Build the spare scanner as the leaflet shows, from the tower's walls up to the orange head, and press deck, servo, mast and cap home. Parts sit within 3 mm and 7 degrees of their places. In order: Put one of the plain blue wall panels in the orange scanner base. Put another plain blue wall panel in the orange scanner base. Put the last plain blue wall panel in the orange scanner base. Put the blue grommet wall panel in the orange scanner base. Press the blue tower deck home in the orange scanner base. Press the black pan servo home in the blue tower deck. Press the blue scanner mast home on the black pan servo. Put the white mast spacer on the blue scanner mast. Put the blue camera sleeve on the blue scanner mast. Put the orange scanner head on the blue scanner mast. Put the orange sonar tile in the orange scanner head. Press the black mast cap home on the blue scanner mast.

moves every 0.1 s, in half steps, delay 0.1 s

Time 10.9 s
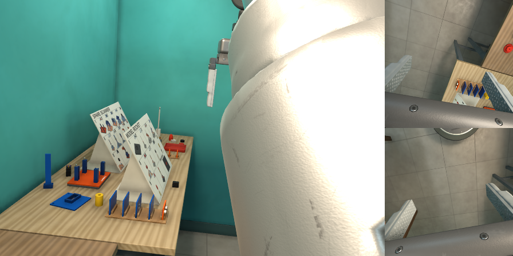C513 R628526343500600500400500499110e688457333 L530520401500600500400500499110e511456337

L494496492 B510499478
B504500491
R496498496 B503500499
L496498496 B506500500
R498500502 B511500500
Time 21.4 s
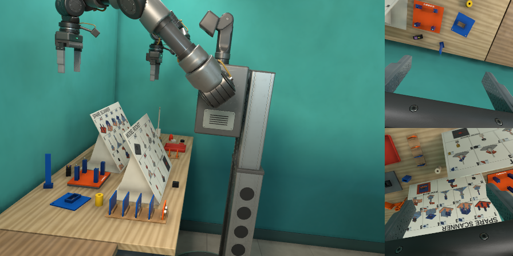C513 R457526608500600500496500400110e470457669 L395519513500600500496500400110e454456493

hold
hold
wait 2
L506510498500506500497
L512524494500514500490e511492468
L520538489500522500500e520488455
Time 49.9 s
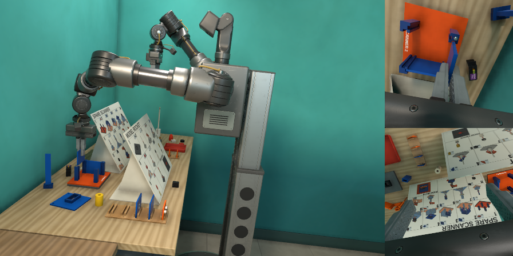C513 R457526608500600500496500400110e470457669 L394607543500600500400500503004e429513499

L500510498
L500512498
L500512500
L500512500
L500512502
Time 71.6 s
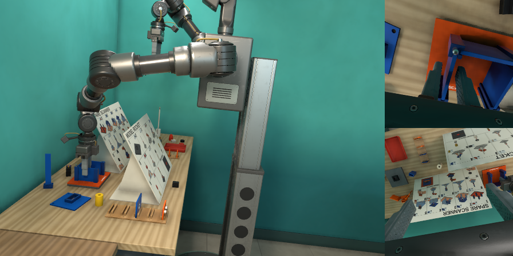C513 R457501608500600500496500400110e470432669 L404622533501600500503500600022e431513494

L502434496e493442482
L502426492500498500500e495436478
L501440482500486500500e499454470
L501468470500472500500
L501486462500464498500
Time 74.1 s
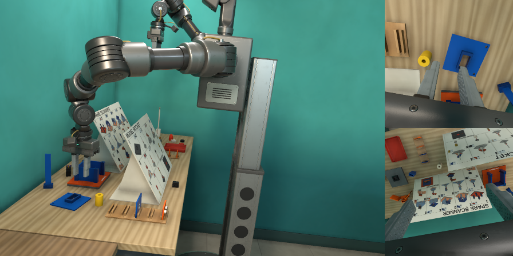C513 R457501608500600500496500400110e470432669 L416604488500600500402500519029e446503446

L590510493500492500500e531506463
L596512495500494500500
L594512497500494500500
L596512495500492498500
L596510495500492498500
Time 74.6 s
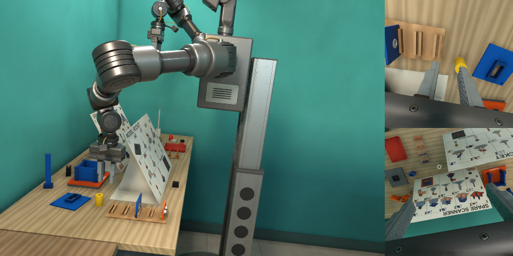C513 R457501608500600500496500400110e470432669 L440607486500600500401500511029e455506436

L594510497500494500500
L592512497500494500500e523516481
L582520497500494498500e519520483
L568530496500494498500e520530489
L542538497e516532493
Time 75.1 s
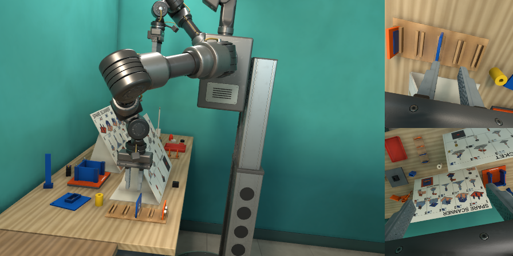C513 R458501608500600500496500400110e470432669 L463611484500600500400500505029e462511431

L518538499e510530500
L504526500e504518502
Le500504500
hold
hold
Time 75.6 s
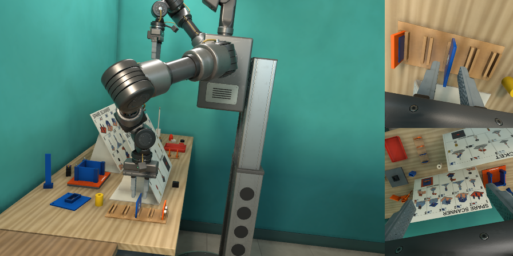C513 R457501607500600500496500400110e470432669 L467618484500600500400500504029e464517430

hold
L500504500
L500510498
L500514500
L498518500
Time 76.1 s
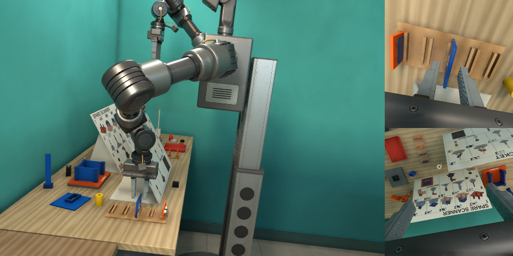C513 R457501608500600500496500400110e470432669 L467619484500600500400500504029e464517430

L498520500
L500518500
L500516500
L500512500
L500506498
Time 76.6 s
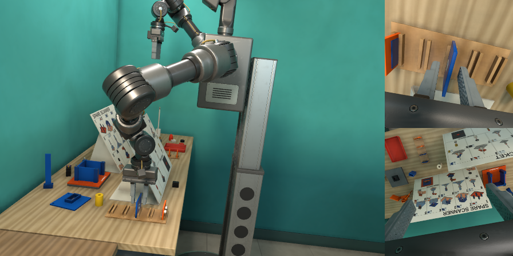C513 R457501608500600500496500400110e470432669 L467624484501600500400501504029e464520431

hold
hold
hold
L500500500500500500471
hold
hold
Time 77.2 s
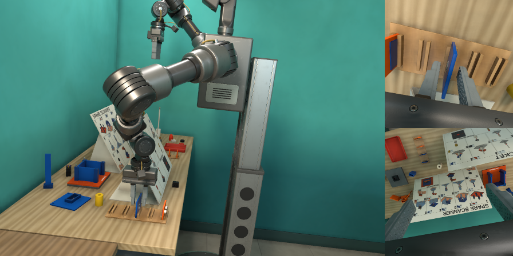C513 R457501608500600500496500400110e470432669 L467624484500600500400500504020e465521431

hold
hold
hold
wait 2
L502482500
L502464502
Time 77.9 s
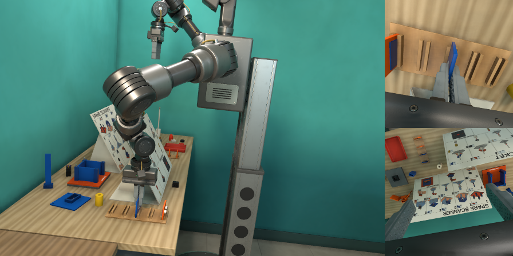C513 R457501608500600500496500400110e470432669 L467624484500600500400500504004e465521431

L498444502
L492432502
L474440503500500500500
L454458502e480458507
L436476502
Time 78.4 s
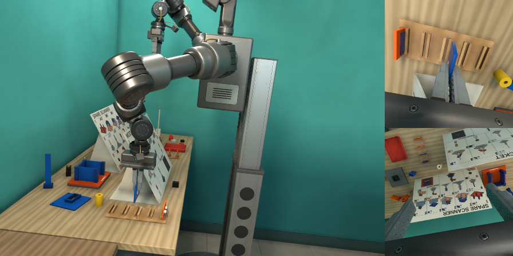C513 R458501608500600500496500400110e470432669 L463610484500600500400500504004e463512429

L424486503
L418488505
L418486505
L420484505
L420484505
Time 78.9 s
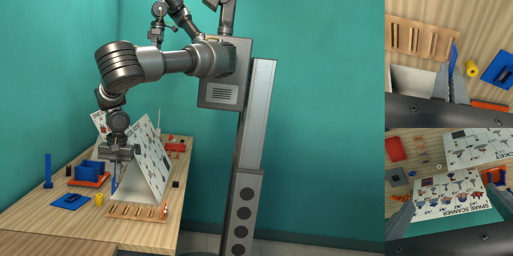C513 R457501608500600500496500400110e470432669 L443605485501600500400501504004e457506434

L418484505e473484527
L418486503e473480527
L418486505
L422486509
L433488518
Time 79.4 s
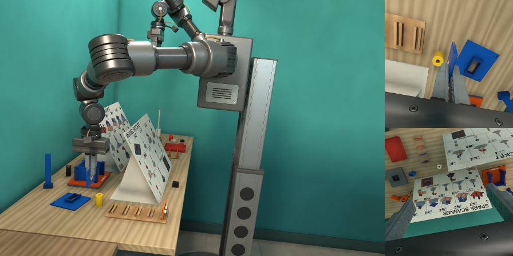C513 R457501608500600500496500400110e470432669 L422602487501600500400501504004e450502441

L447490530
L470492551
L488496568
L497498580
L499498580e468502559
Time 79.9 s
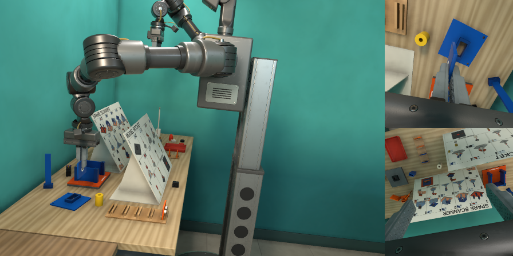C513 R457501607500600500496500400110e470432669 L412600499500600500400500504004e442502452

L499498580e470500561
L499498582e472502563
L501500580e474506565
L501498580e476506567
L505498578e480506565
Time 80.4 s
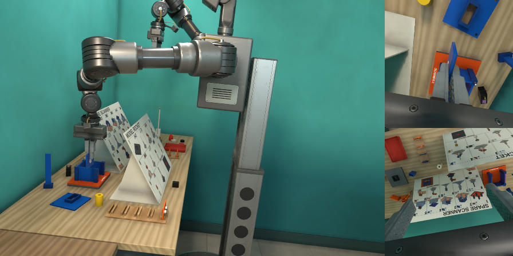C513 R457501608500600500496500400110e470432669 L412599520500600500400500504004e435503469

L509500578e482506567
L509504576
L506506572
L506514552
L505520530
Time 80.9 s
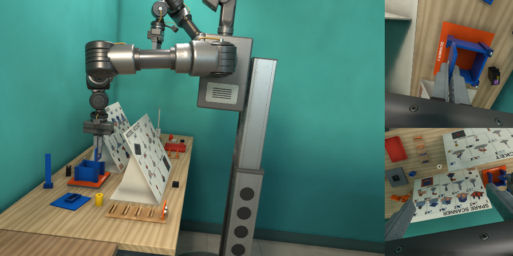C513 R457501608500600500496500400110e470432669 L414600540500600500400500504004e431505486

L502516512
hold
hold
L500498498500498500500
hold
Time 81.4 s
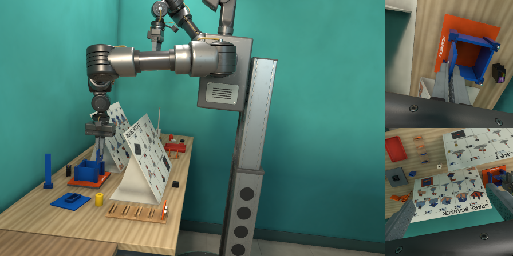C513 R457501607500600500496500400110e470432669 L415603542500600500400500504004e430507490

hold
L500502500
L500504500
L502508500
L502508500
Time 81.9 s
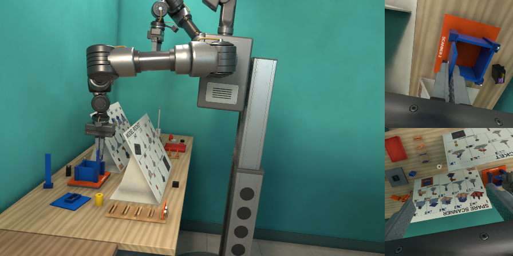C513 R457501608500600500496500400110e470432669 L414603542500600500400500503004e430508490

L502508502
L500508502
L500508502
L500506500
hold
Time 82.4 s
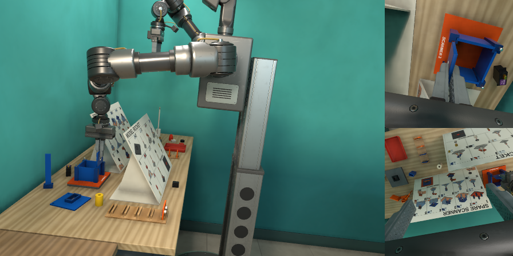C513 R457501608500600500496500400110e470432669 L415606542500600500400500503004e431509490

hold
hold
L502502502
hold
L500506500
L498508500
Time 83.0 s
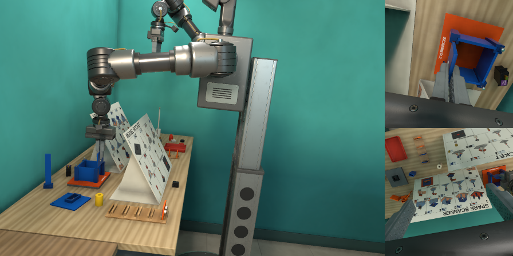C513 R457501608500600500496500400110e470432669 L415606542500600500400500503004e431510491

L500510500
L500510500
L502512500
L500512500
L500510500
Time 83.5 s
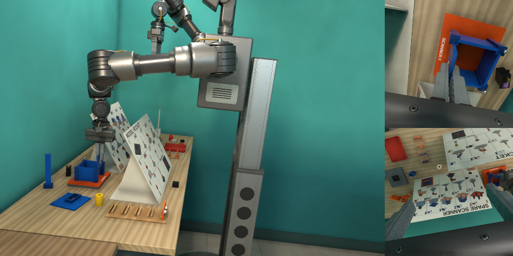C513 R457501608500600500496500400110e470432669 L415609542500600500400500503004e431512491

L500510500
L500510500
L500510500
L500510500
L500512500
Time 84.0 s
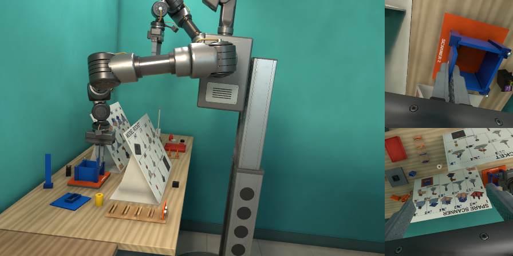C513 R457501608500600500496500400110e470432669 L415612542500600500400500503004e431513492

L500512500
L502510500
L502510500
L502510500
L502510500
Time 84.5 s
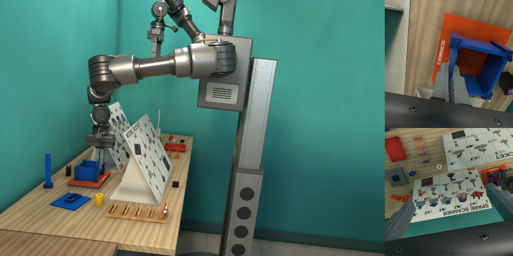C513 R457501608500600500496500400110e470432669 L415615542500600500400500503004e432516492

L502510500
L500512500
L502512500
L502510500
L502510498
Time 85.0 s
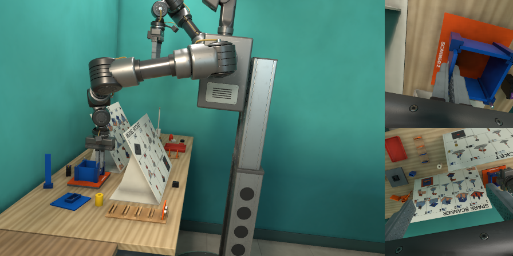C513 R457501608500600500496500400110e470432669 L415618542500600500400500503004e432518493

L502512498
L502512500
L502510500
L500510500
L502510500
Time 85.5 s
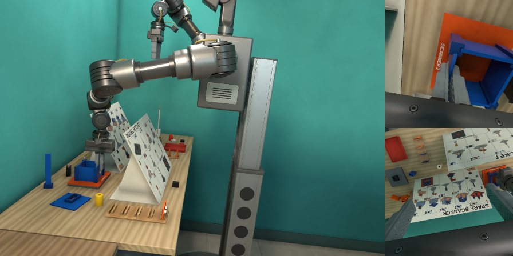C513 R457501608500600500496500400110e470432669 L415620542500600500400500503004e432519493

L502508500
hold
hold
L502502500500500500518
hold
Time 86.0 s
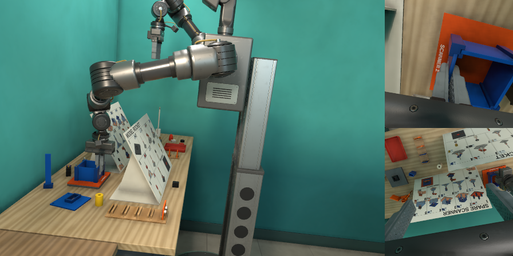C513 R457501608500600500496500400110e470432669 L415622542500600500400500503004e433520494

hold
hold
hold
hold
L500480500500500500503
L500460500500500500508e492468494
